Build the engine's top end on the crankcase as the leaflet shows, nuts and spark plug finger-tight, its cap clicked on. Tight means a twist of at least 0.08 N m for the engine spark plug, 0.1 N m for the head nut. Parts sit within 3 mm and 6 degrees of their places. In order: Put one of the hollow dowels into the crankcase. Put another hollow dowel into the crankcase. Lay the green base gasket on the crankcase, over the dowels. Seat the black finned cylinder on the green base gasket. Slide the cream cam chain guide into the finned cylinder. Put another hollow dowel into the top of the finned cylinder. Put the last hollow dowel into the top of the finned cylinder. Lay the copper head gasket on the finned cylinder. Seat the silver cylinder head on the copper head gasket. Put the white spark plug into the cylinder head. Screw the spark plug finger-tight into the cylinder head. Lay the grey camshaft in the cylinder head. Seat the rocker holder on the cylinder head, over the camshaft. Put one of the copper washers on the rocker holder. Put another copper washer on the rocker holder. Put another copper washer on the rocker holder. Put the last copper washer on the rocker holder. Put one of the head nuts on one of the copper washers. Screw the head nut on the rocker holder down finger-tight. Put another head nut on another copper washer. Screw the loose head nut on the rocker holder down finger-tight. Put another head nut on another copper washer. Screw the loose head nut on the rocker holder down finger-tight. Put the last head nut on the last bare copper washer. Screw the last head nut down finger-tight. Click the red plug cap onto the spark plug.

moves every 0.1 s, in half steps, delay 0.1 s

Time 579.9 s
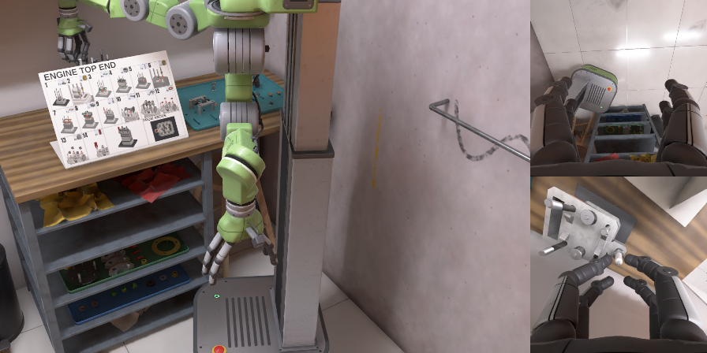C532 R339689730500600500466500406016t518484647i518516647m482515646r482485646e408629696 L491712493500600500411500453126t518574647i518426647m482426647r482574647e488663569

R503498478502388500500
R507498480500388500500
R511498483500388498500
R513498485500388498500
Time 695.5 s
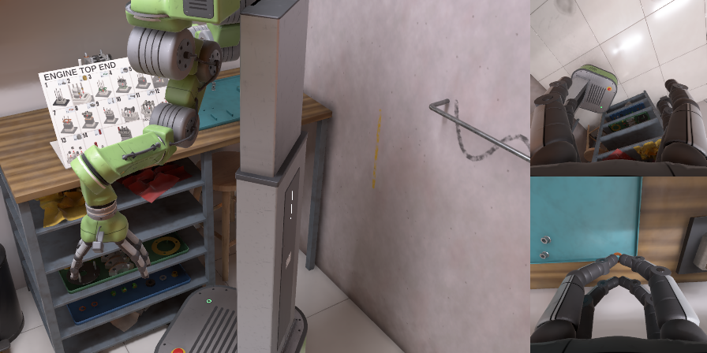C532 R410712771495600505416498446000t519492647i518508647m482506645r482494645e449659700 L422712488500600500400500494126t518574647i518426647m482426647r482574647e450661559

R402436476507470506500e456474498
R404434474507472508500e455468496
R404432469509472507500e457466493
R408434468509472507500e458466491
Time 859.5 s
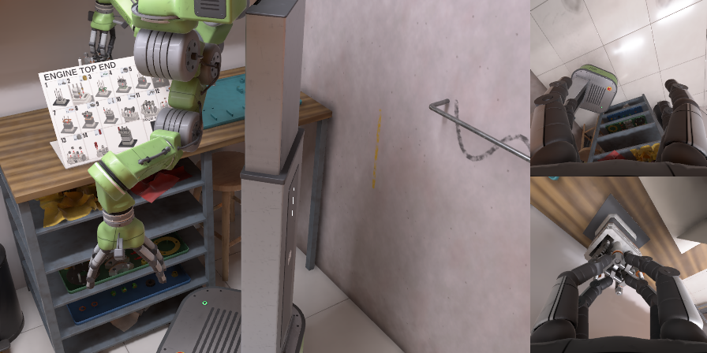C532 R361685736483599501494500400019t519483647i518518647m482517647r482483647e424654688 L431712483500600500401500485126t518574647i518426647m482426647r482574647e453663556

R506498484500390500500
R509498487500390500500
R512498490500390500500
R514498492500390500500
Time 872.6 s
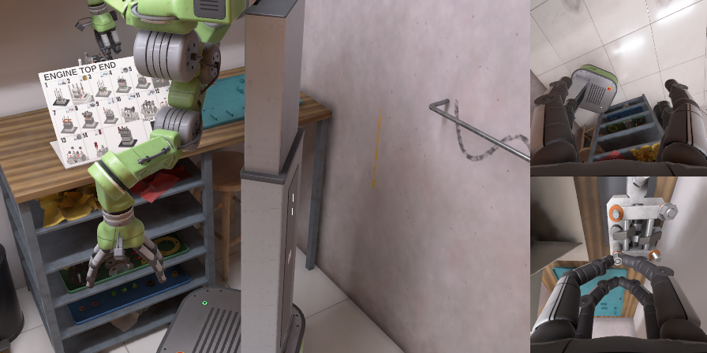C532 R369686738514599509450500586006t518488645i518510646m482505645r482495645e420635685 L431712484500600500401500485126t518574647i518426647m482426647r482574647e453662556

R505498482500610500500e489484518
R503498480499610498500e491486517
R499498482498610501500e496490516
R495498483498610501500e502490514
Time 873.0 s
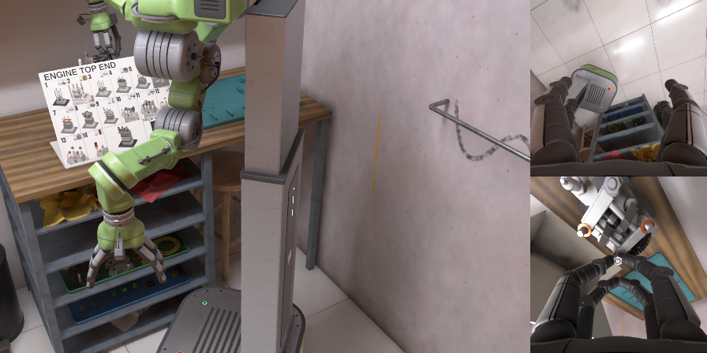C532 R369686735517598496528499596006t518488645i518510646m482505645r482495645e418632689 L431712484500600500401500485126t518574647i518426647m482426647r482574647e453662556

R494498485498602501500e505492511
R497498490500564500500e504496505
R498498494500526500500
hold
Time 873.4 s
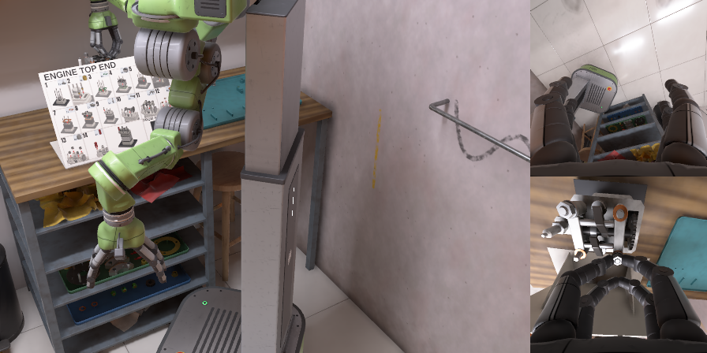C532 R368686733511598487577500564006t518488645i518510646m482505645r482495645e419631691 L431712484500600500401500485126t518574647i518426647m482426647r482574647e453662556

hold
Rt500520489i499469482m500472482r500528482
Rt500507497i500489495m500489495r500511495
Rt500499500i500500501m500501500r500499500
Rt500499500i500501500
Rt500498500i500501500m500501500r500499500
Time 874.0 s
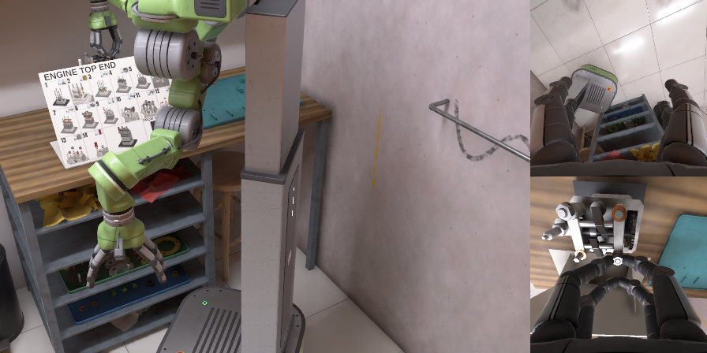C532 R368686733511598487577500563009t518487646i518512646m482506645r482494645e419630691 L431712483500600500401500485126t518574647i518426647m482426647r482574647e453662556

Rt500498500i500501499m500501500r500499500
Rt500497500i500502499m500503500r500497500
Rt500498500i500502499
Rt500501500
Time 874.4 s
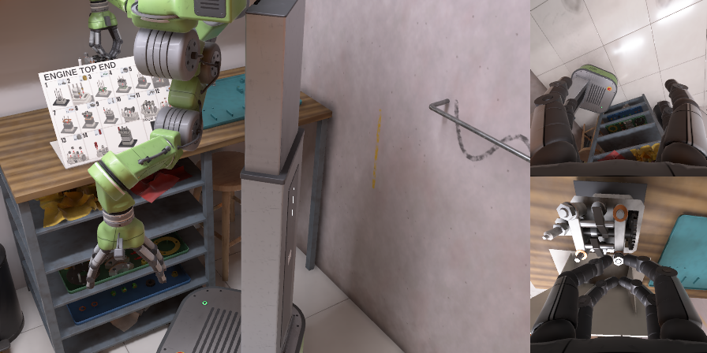C532 R368686733511598486577500563015t518484646i518515646m482508645r482491646e419630691 L431712483500600500401500485126t518574647i518426647m482426647r482574647e453662556

hold
R504498499500492500500t500501500i500501500m500506500r500494500
R507498502500454500500t500499501i500501501m500507501r500493501
R508498506501414502500t500498501i500502501
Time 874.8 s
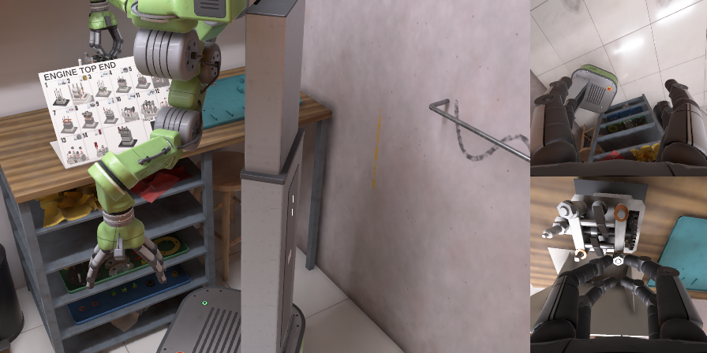C532 R368686733512598487573500568015t518485646i518516646m482512645r482488645e419631691 L431712483500600500401500485126t518574647i518426647m482426647r482574647e453662556

R509498510500394500500m500504501
R507498510502390499500t500499500e496528487
R503498512502390499500t500499500r500499500e502520485
R501498512500390500500e506518484
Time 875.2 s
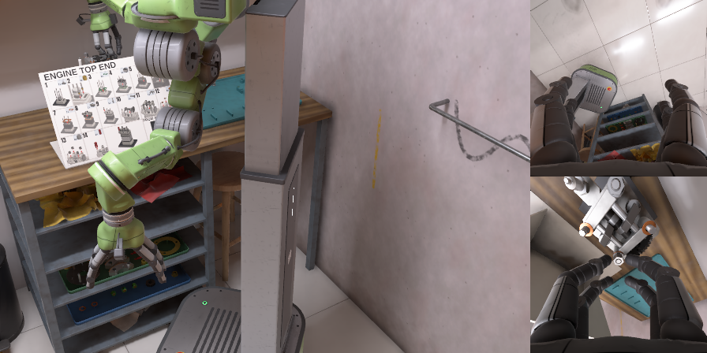C532 R369686735517599497516500599018t518483647i518517646m482517646r482483646e418635689 L431712483500600500401500485126t518574647i518426647m482426647r482574647e453662556

R499496511500390500500e506524486 Le500498500
R496498509500388500500
R493500510500388500500
R492498509502390499500
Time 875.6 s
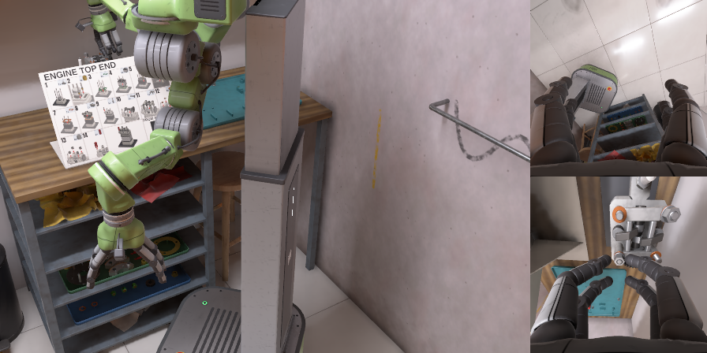C532 R368686739512599512432500573019t518483647i518517646m482517647r482483646e420641686 L431712483500600500401500485126t518574647i518426647m482426647r482574647e453662556

R491498505502390499500
R488500501500390500500
R487498500500390500500
R489498497500390500500
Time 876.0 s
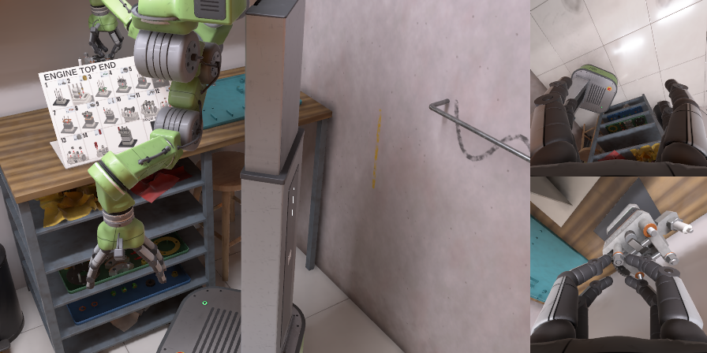C532 R365686740500599517400499501019t518483647i518517646m482517647r482483646e422650685 L431712483500600500401500485126t518574647i518426647m482426647r482574647e453662556

R490498495500388500500e506528507 Le500498500
R489500491502388499500
R491498490502390499500
R494498487500390500500
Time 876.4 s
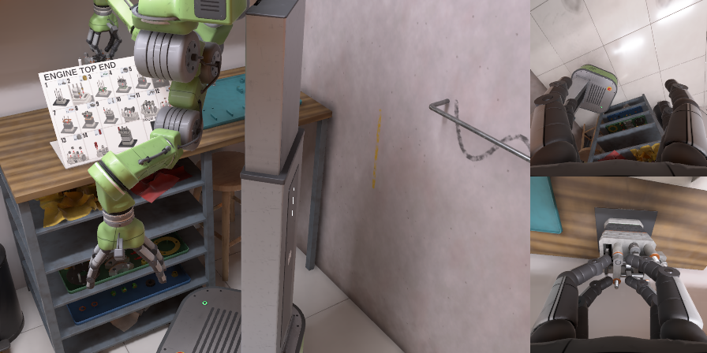C532 R362686739487598512431500428019t518483647i518517646m482517647r482483646e423656686 L431712483500600500401500485126t518574647i518426647m482426647r482574647e453662556

R498498486500390500500
R500498485500390500500
R502498485500390500500
R504498484500390500500e494478514
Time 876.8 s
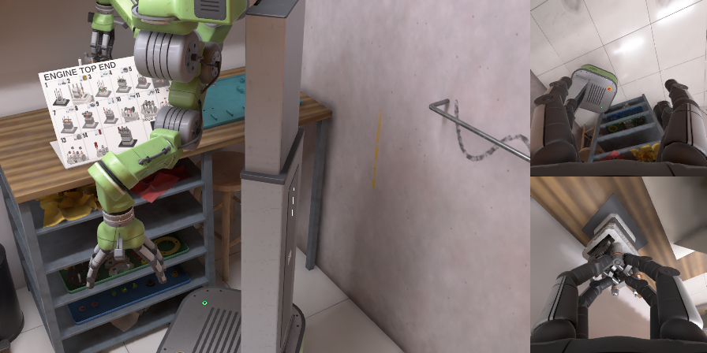C532 R361686736483598499504500400019t518483647i518517646m482517647r482483646e424656689 L431712483500600500401500485126t518574647i518426647m482426647r482574647e453662556

R506498486500390500500 Le499506498
R509498487500390500500
R511498488500390500500
R514494492500390500500
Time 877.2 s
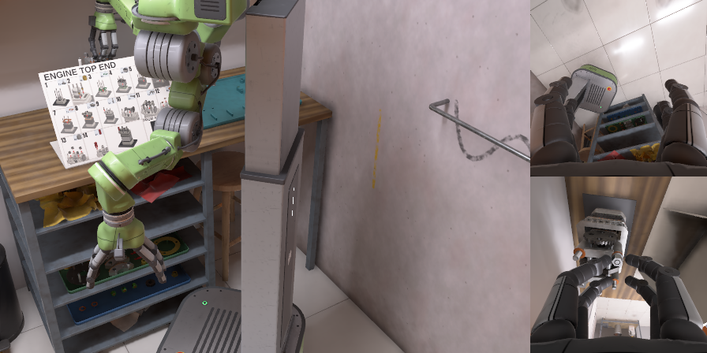C532 R362686733489598487576500435019t518483647i518517646m482517647r482483646e423652692 L431712483500600500401500485126t518574647i518426647m482426647r482574647e453663556

R517498493500390500500
R515498495500398500500
R510498497500436500500
R503496497501476502500
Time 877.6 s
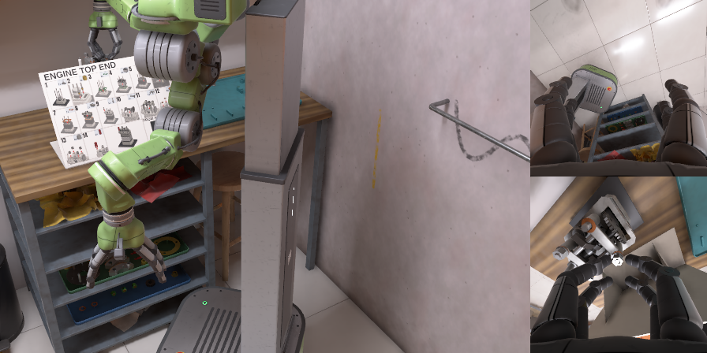C532 R365686732501598482600500504019t518483647i518517646m482517647r482483646e420644693 L431712483500600500401500485126t518574647i518426647m482426647r482574647e453662556

R503498497
hold
Re501480498 Le500502500
hold
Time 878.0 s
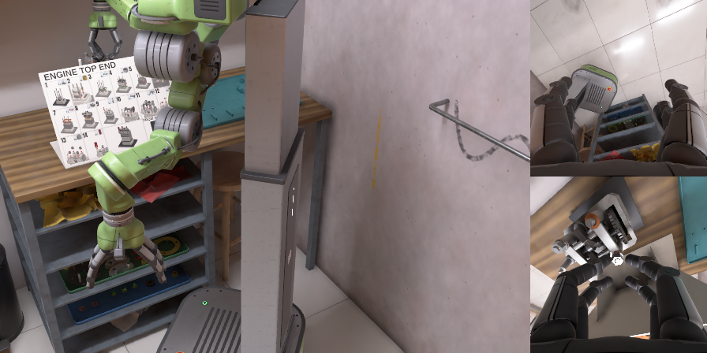C532 R365686732501598482600500508019t518483647i518517646m482517647r482483646e420643692 L431712483500600500401500485126t518574647i518426647m482426647r482574647e453662556

hold
hold
Rt500503500i500498500m500497500r500502500
Rt500505500i500495500m500495500r500504500
Rt500505500r500504500
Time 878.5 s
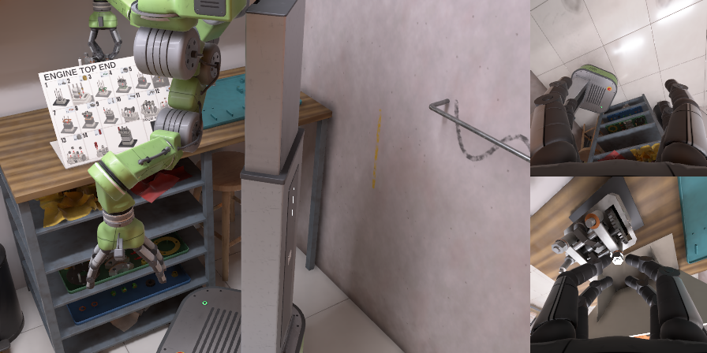C532 R365686732501598482600500508018t518483647i518517646m482517647r482483646e421641692 L431712483500600500401500485126t518574647i518426647m482426647r482574647e453663556

Rt500501500i500495500m500495500r500505500
Rt500499500i500499500m500495500r500505500
Rm500495500r500505500
Ri500500499m500495500r500505500
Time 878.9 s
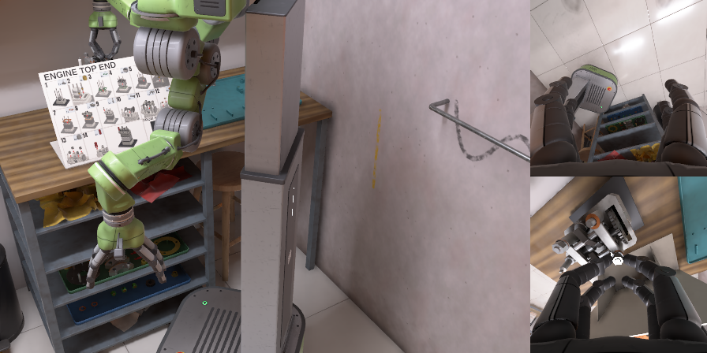C532 R365686732501598483600500508013t518485647i518514647m482511647r482488646e421641692 L431712483500600500401500485126t518574647i518426647m482426647r482574647e453663556

Rm500495500r500505500
Rm500496500r500505500
Rt500508497i500491497m500492496r500508496
R501498498500506500500t500519491i500474488m500476486r500523486
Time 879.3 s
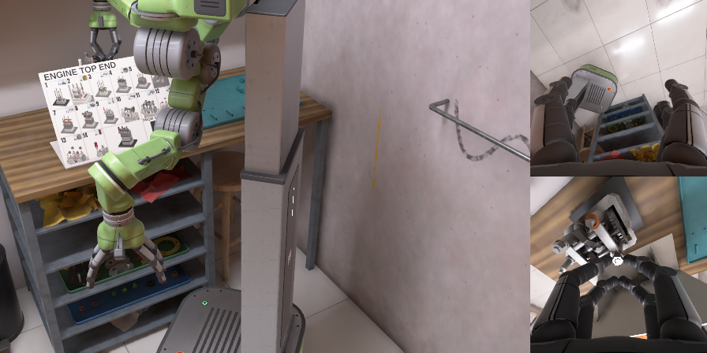C532 R365686732501598482600500508014t518484647i518514646m482507647r482493647e421641692 L431712483500600500401500485126t518574647i518426647m482426647r482574647e453663556

R496498499500544500500t500529484i500462476m500464473r500535474
R492498500500586500500t500529483i500460474m500462471r500537472
R490496503500606500500m500463472
R491496505500610500500i500463475
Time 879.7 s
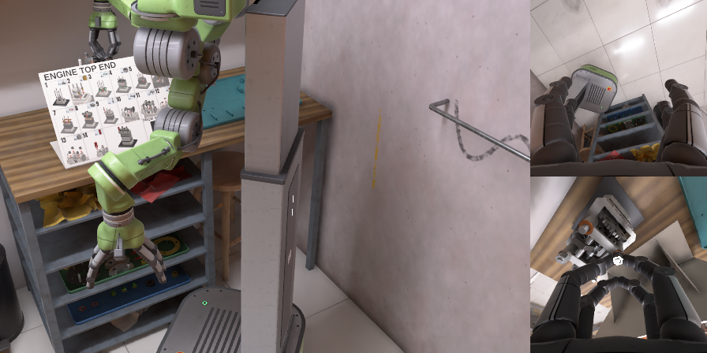C532 R364686732496598483597500477006t518488646i518510645m482504645r482495645e422641692 L431712483500600500401500485126t518574647i518426647m482426647r482574647e453663556

R492496509500612500500
R495496510500612500500
R497496511500610500500
R500498513500610500500
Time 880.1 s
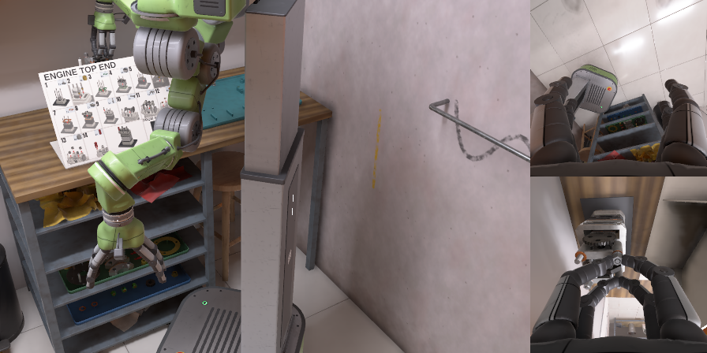C532 R361686734485598491550500413006t518488646i518510645m482504645r482495645e426643688 L431712483500600500401500485126t518574647i518426647m482426647r482574647e453663556

R503498512500610500500
R508496512502610499500e499508484
R510498512499610498500e498502486 Le500504500
R511498509499610498500
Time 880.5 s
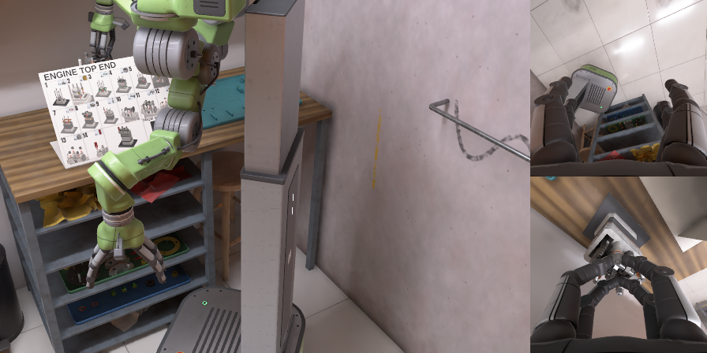C532 R361686737483598505472500404006t518488646i518510645m482504645r482495645e428644685 L431712483500600500401500485126t518574647i518426647m482426647r482574647e453663556

R515498508500610500500
R516498506500610500500
R517498501499610498500
R518498499499610498500e481480499
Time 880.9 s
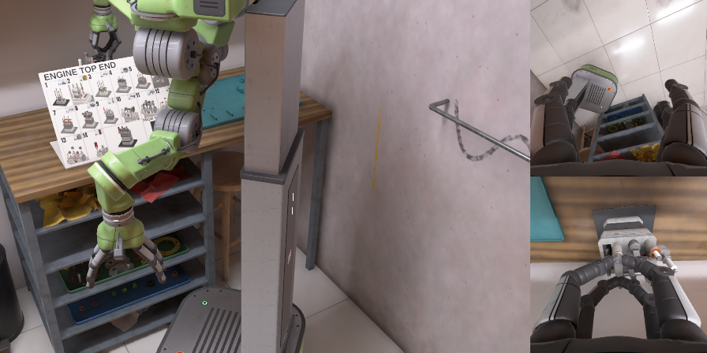C532 R363686740491598515411499454006t518488646i518510645m482504645r482495645e427641683 L431712483500600500401500485126t518574647i518426647m482426647r482574647e453663556

R520498496499610498500e480490504
R519498492499610498500e478490509
R517498489499610498500e478484511
R515498487500610500500e481484512
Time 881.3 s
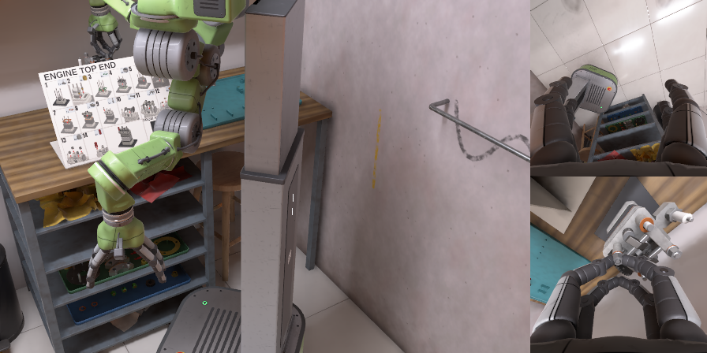C532 R366686740503599517403499523006t518488645i518510645m482504645r482495645e423638683 L431712484500600500401500485126t518574647i518426647m482426647r482574647e453663556

R514498485500610500500e479484514
R511498482500610500500e482486518
R507498481498610499500e485486519 Le501494502
R505498482498610501500e487486519
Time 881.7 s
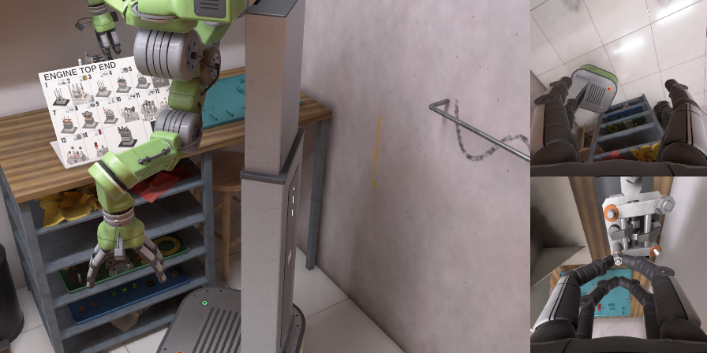C532 R369686738515599508459499591006t518488645i518511645m482504645r482495645e420635686 L431712484500600500401500485126t518574647i518426647m482426647r482574647e453664556

R501498481500610500500t501527485i499462475e491486517
R499498482500610500500e494488516
R495498483498610501500i499462475e500490515
R494498485498602501500i499462474
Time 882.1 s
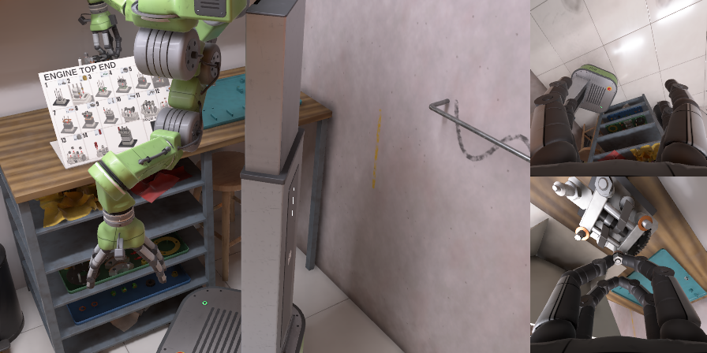C532 R369686735516599494538499593006t518488646i518510645m482504645r482495645e418632690 L431712484500600500401500485126t518574647i518426647m482426647r482574647e453663556

R495498491500566500500
hold
hold
hold
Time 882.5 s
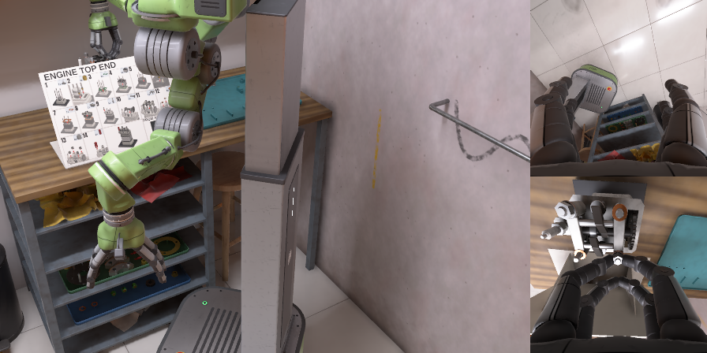C532 R368686733511598487577500564006t519488646i518510645m482504645r482495645e419630691 L431712483500600500401500485126t518574647i518426647m482426647r482574647e453662556

Rt500514494i499479490m500479489r500520489
Rt500499500i500499500m500499500r500501500
Ri500501500m500501500r500499500
Rt500499500i500501500m500501500r500499500
Rt500499499i500501499m500501499r500499499
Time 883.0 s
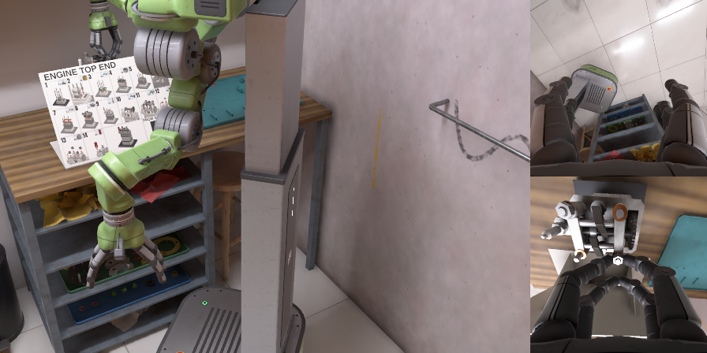C532 R368686733511598487577500564011t518486646i518513646m482507646r482493646e419630691 L431712483500600500401500485126t518574647i518426647m482426647r482574647e453662556

Rt500498499i500501499m500502499r500498499
Rt500496499i500503499m500503499r500497499
Rt500497500
Rt500500501i500502500r500498500
Rt500501501i500501501m500507501r500494501
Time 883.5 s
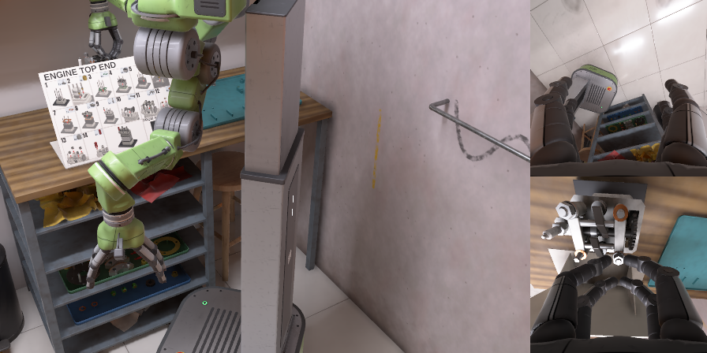C532 R368686733511598487577500564017t518483645i518516645m482509645r482490645e419630691 L431712483500600500401500485126t518574647i518426647m482426647r482574647e453662556

R504498501500476500500t500500501m500507501r500494501
R507498504500434500500i500501501r500494501e493524496 Le500498500
R509498508500402500500r500496501
R507498510500392500500m500502500
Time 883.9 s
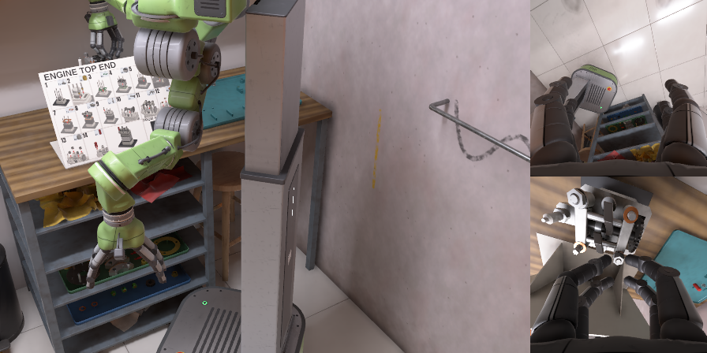C532 R369686734515598491553500585018t518483646i518517646m482516646r482484646e419632691 L431712483500600500401500485126t518574647i518426647m482426647r482574647e453662556

R506496513500390500500e499522488
R503500512500390500500e504516484
R499498511500388500500e508520483
R497498511502390499500
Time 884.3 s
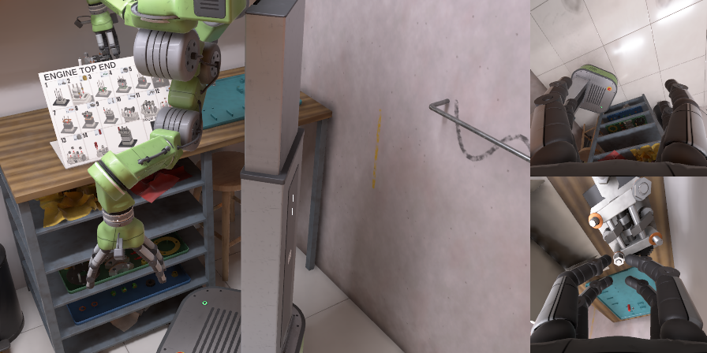C532 R369686737517599504476500597018t518483646i518517646m482517646r482483646e418637688 L431712483500600500401500485126t518574647i518426647m482426647r482574647e453662556

R495498510502390499500
R492498509500390500500
R492500507500388500500
R488498503500390500500
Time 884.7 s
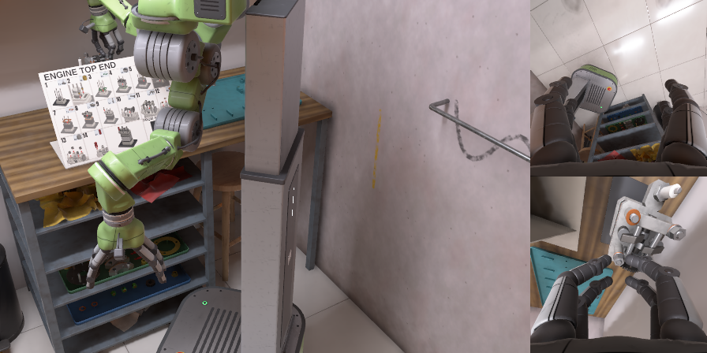C532 R367686740508599515413500549018t518483646i518517646m482518646r482483646e420646685 L431712483500600500401500485126t518574647i518426647m482426647r482574647e453662556

R490500501500390500500
R489498499500390500500
R488500495500388500500
R490498493502388499500
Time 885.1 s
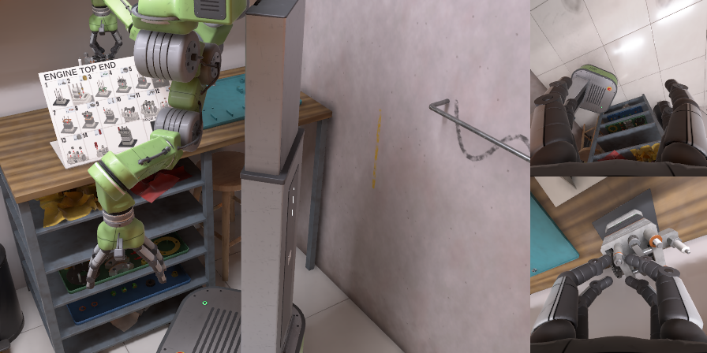C532 R364686740495599516404500471018t518483646i518517646m482518646r482483646e423654685 L431712483500600500401500485126t518574647i518426647m482426647r482574647e453662556

R491498490502390499500
R492498488500390500500
R494498487500390500500
R498498486500390500500
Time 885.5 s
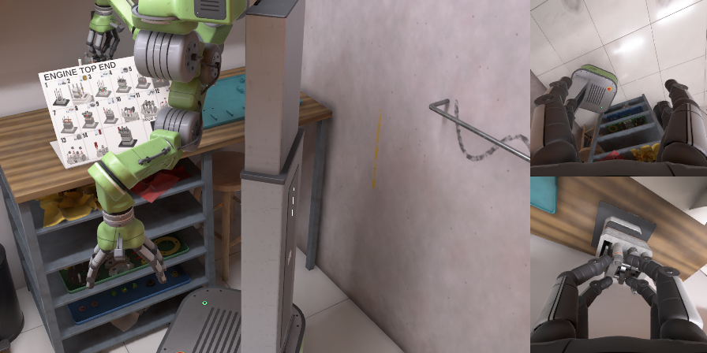C532 R361686738484598508455500411018t518483646i518517646m482518646r482483646e424656687 L431712483500600500401500485126t518574647i518426647m482426647r482574647e453662556

R502498485500390500500
R502498485500390500500
R506498484500390500500e496474514 Le500502500
R509496487500390500500
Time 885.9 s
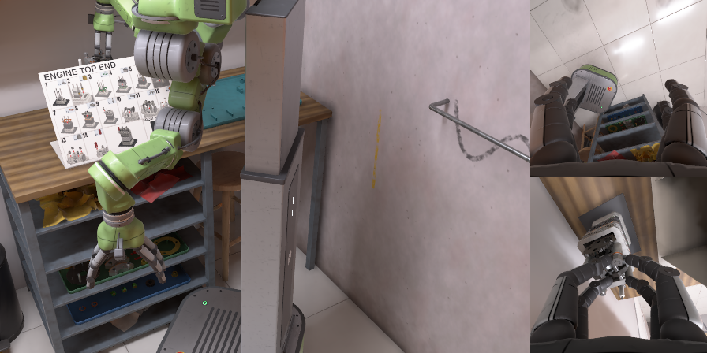C532 R361686735484599494534500406018t518483646i518517646m482518646r482483646e424655690 L431712483500600500401500485126t518574647i518426647m482426647r482574647e453662556

R511498488500390500500
R512500490500390500500
R514496492500390500500
R515496494500390500500
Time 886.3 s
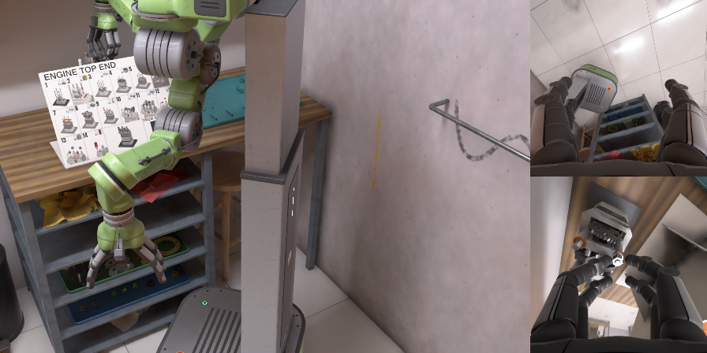C532 R363686732493598484592500460018t518483646i518517646m482518646r482483646e422649692 L431712483500600500401500485126t518574647i518426647m482426647r482574647e453663556

R513498496500414500500
R508498498501458502500
R503496497501488502500
R503498497
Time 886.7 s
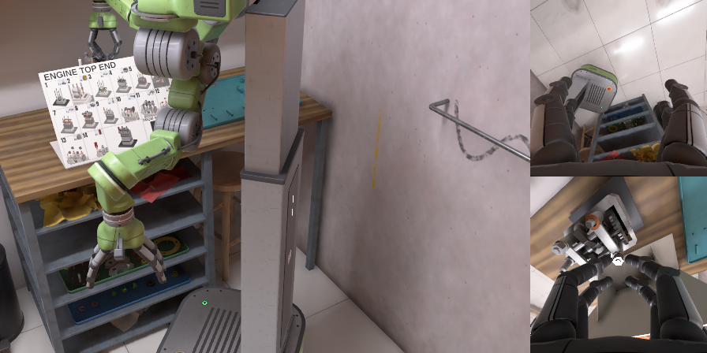C532 R365686732501598483600500508018t518483646i518517646m482518646r482483646e420643693 L431712483500600500401500485126t518574647i518426647m482426647r482574647e453663556

hold
Rt500504500i500496500m500496500r500505500
hold
Rt500504500i500496500m500496500
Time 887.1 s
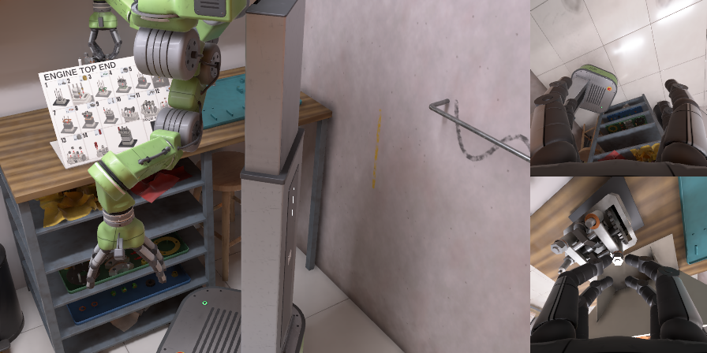C532 R365686732501598482600500509015t518485646i518516646m482516646r482484647e420643693 L431712483500600500401500485126t518574647i518426647m482426647r482574647e453663556

Rt500499500i500496500m500496500r500505500
Ri500501500m500496500r500505500
Rm500496500
Ri500501500m500496500r500505500
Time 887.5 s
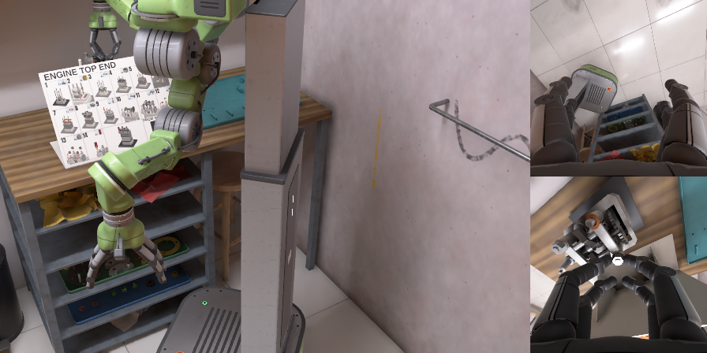C532 R365686732501598482600500508014t518484647i518514647m482511646r482490647e420643693 L431712483500600500401500485126t518574647i518426647m482426647r482574647e453663556

Rm500496500r500505500
Rm500496500
Rm500496500r500503500
R499498498500524500500t500506498i500491497m500492497r500508496
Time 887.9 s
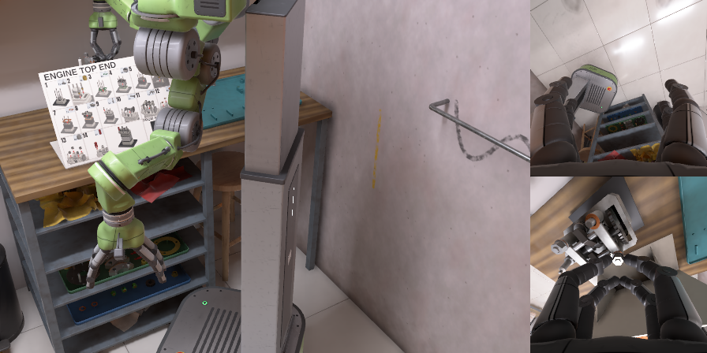C532 R365686732501598482600500508015t518484647i518515647m482508647r482494647e420643693 L431712483500600500401500485126t518574647i518426647m482426647r482574647e453663556

R494498500500568500500t500518492i500475488m500477487r500524486
R490498501500600500500t500500501i500499500m500497500r500502500
R490498503500610500500t500509496i500486494m500484492r500516492
R491498505500610500500t500520490i500472484m500470481r500530480
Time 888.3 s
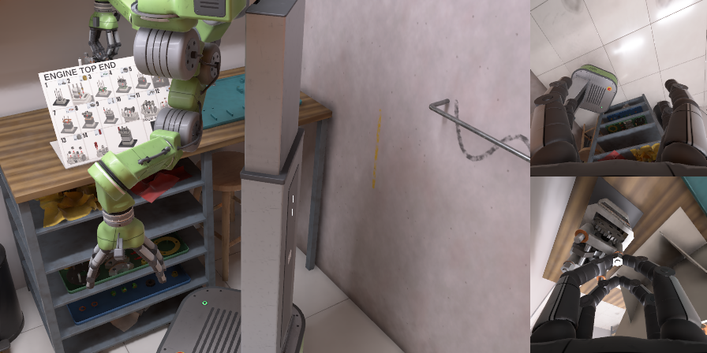C532 R363686732492598484590500457010t518486646i518512646m482507647r482495647e422645692 L431712483500600500401500485126t518574647i518426647m482426647r482574647e453663556

R492498507500608500500t500529483i500462475m500460470r500540469
R495496510500610500500i500464476
R497496511500610500500
R500498513500610500500
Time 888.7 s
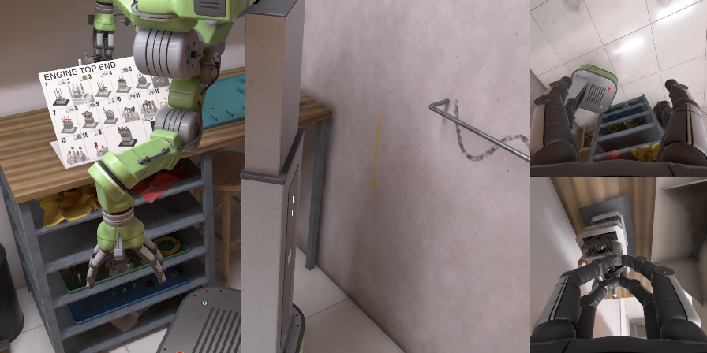C532 R361686735484598494531500405006t518488646i518510645m482505646r482496646e425647689 L431712483500600500401500485126t518574647i518426647m482426647r482574647e453663556

R503498512500610500500
R505498511500610500500i500464476
R509498510500610500500
R511498509500610500500
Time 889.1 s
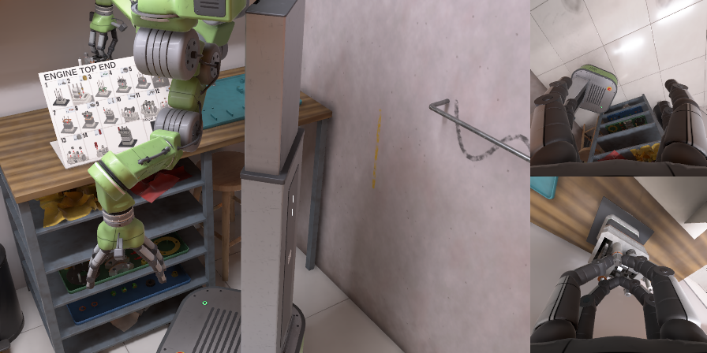C532 R361686738484598508453499412006t518488646i518510645m482505646r482496646e427647685 L431712483500600500401500485126t518574647i518426647m482426647r482574647e453663556

R514498506500610500500
R516498504500610500500
R518498503499610498500
R518498499499610498500
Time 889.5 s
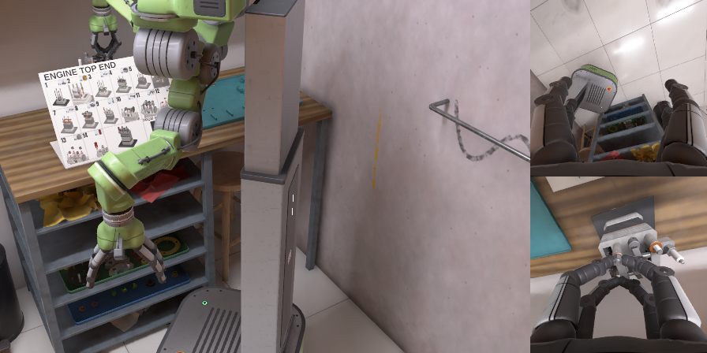C532 R364686740494598517404499473006t518488645i518510645m482505646r482496646e426644683 L431712483500600500401500485126t518574647i518426647m482426647r482574647e453663556

R518498497499610498500
R519498492500610500500e481478508
R518498491500610500500e481490512
R515498487500610500500e481488514
